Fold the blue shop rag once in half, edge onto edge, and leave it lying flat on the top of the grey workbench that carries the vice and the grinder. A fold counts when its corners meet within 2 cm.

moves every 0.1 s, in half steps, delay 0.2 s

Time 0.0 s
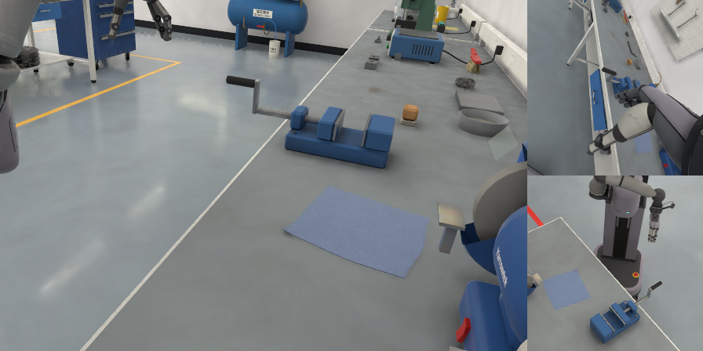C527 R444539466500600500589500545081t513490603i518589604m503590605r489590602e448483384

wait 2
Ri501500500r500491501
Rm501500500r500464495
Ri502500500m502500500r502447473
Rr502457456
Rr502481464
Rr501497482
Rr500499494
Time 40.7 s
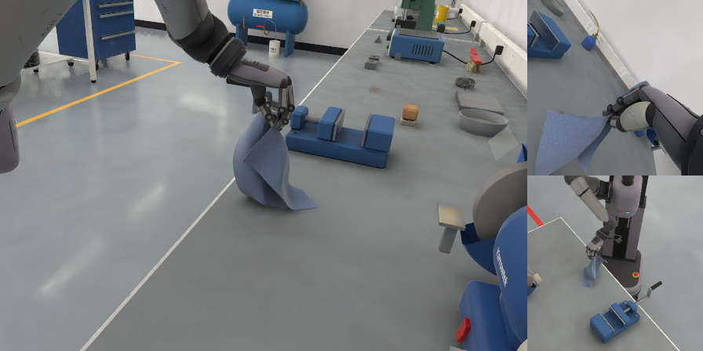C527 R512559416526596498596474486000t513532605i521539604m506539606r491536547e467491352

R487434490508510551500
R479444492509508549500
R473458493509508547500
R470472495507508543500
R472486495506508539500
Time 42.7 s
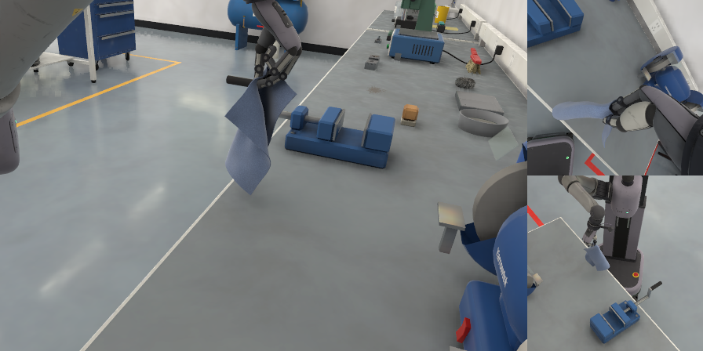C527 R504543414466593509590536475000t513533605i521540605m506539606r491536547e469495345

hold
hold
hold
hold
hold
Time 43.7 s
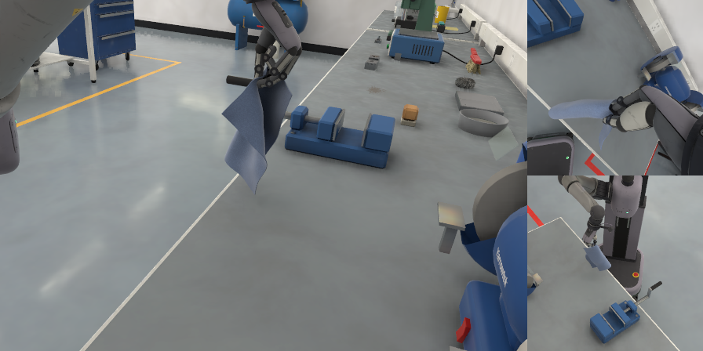C527 R504543414466593509590536475000t513533605i521540605m506539606r491536547e469495345

hold
hold
hold
hold
hold
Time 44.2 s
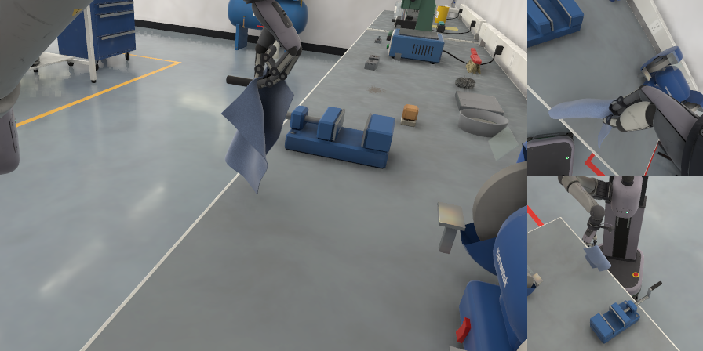C527 R504543414466593509590536475000t513533605i521540605m506539606r491536547e469495345

hold
hold
hold
hold
hold
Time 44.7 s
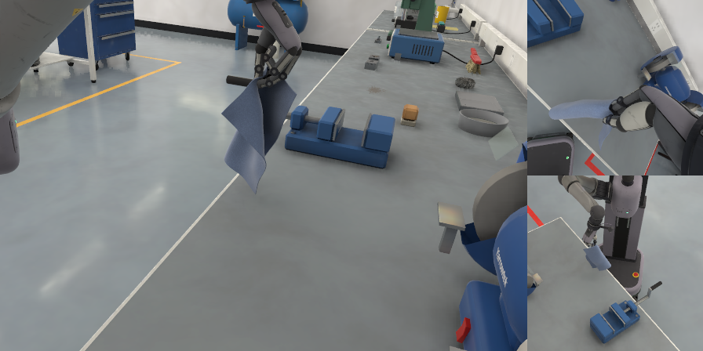C527 R504543414466593509590536475000t513533605i521540605m506539606r491536547e469495345

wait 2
R498498502497506494500
R496496502491510487500
R494496503486514480500
R492494503485518476500
R491496505481520474500
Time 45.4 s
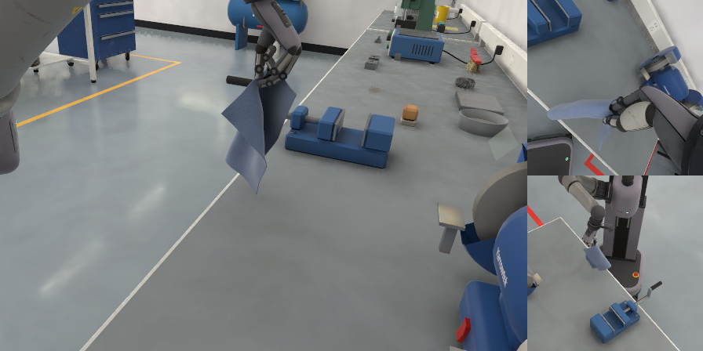C527 R505543413468594509590533473000t513533605i521540605m506539606r491536547e469494345

R492494503481522472500
R489494505477524467500
R487494505476526465500
R487494505474526463500
R487494507474528463500
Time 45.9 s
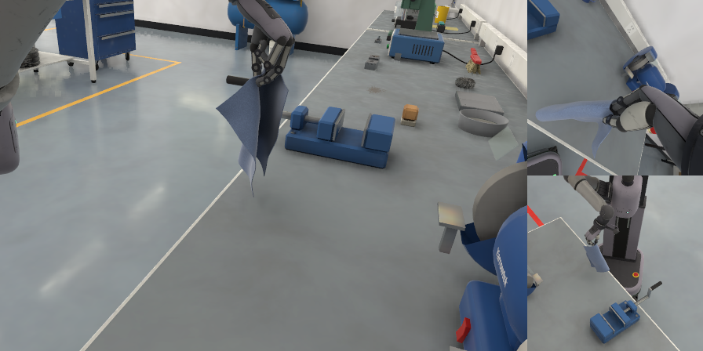C527 R504542414485599500590514458000t513533605i521540605m506539606r491536547e465489351

R489494507474528463500
R489494507474528463500
R489494507474528463500
R489494507476528463500
R489496507476526465500
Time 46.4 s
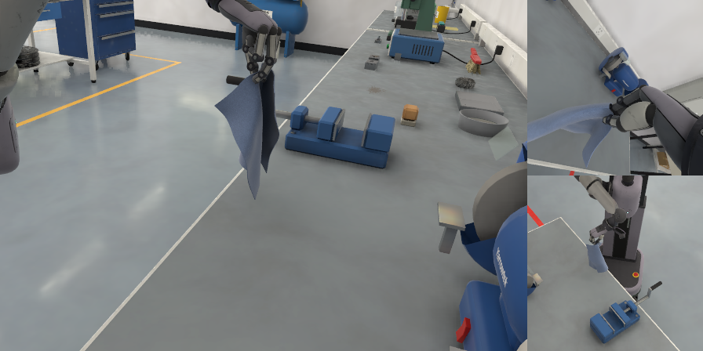C527 R503541414508598484580484443000t513533605i521540605m506538605r491536547e459484364

R489496507477524467500e464496574
R491498505479522470500e458496574
R491498505481520472500e460500568
R494498503483518474500e469506561
R494498503484516478500e472508555
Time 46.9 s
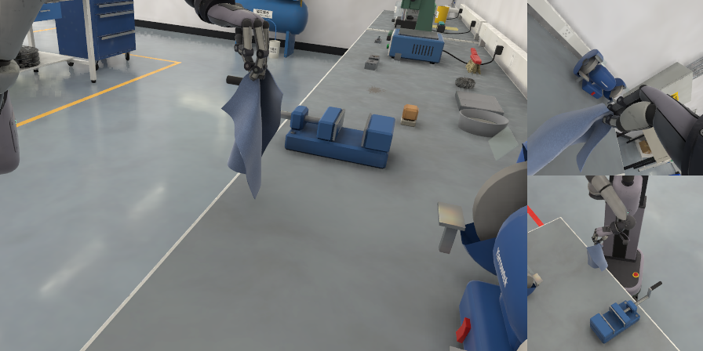C527 R502540414525591466563458435000t514533605i521540605m506537605r491536547e453483378

R498500502490512485500
hold
hold
R498498500
hold
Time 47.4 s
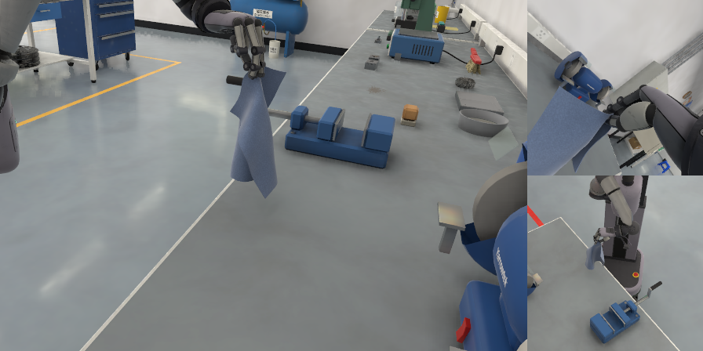C527 R501540415533583455550444434000t514533605i521540605m506537605r491536547e448484387

hold
hold
hold
hold
hold
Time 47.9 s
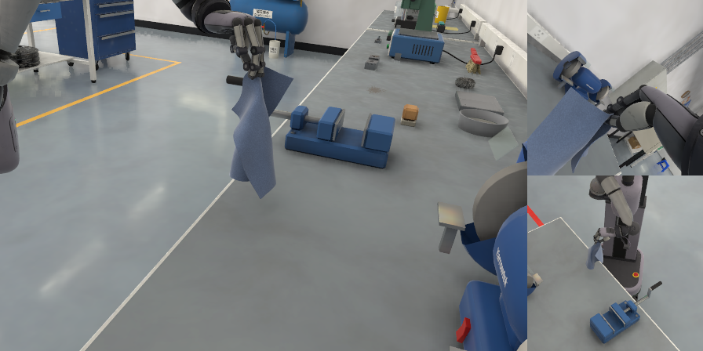C527 R501540415533583455550444434000t514533605i521540605m506537605r491536547e448484388

hold
hold
hold
hold
hold
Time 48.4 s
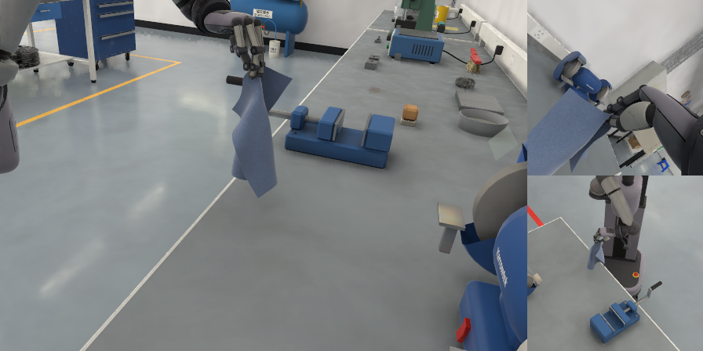C527 R501540415533583455550444434000t514533605i521540605m506537605r491536547e448484388

hold
hold
hold
hold
hold
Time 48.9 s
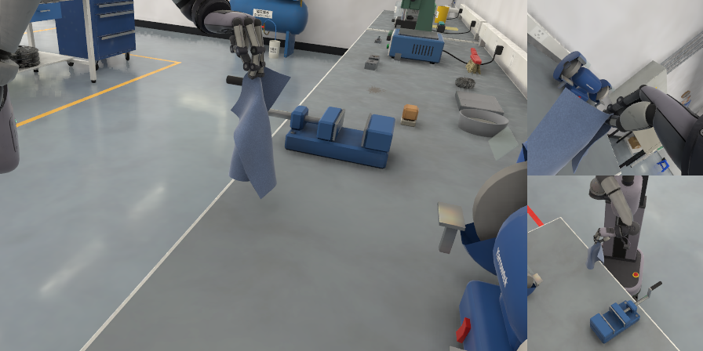C527 R501540415533583455550444434000t514533605i521540605m506537605r491536547e448484388

hold
hold
hold
hold
hold
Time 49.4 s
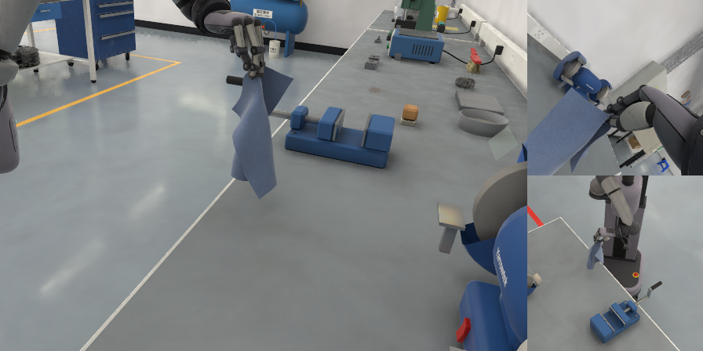C527 R501540415533583455550444434000t514533605i521540605m506537605r491536547e448484388

hold
hold
hold
R515500494500512500500
R534500486500524500500
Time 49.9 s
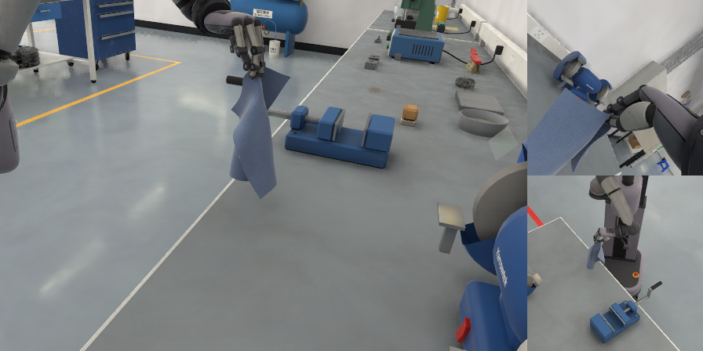C527 R501540415533583455550444434000t514533605i521540605m506537605r491536547e448484388

R559500476500538500500e525532531
R578500468502546500500e534542534
R591498462504550500500
R599496457506550501500
R602500451506548501500
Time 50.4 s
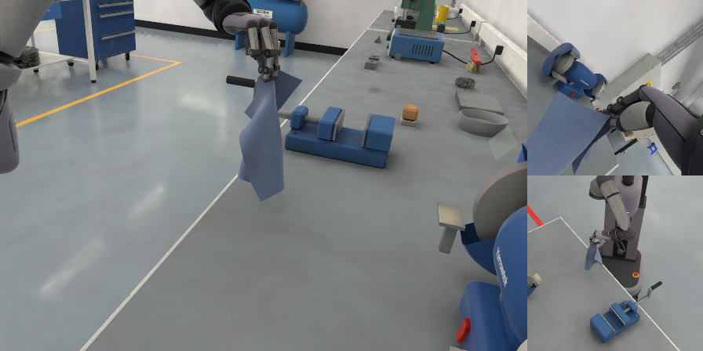C527 R508540412525583450539444426000t514533605i521540605m506537604r491536547e451488391

R599502447506548501500e570584522
R586506447506544501500e555586530
R571506456506536501500e540586539
R548508467506526499500e527566529
R527510475506518499500e516542516
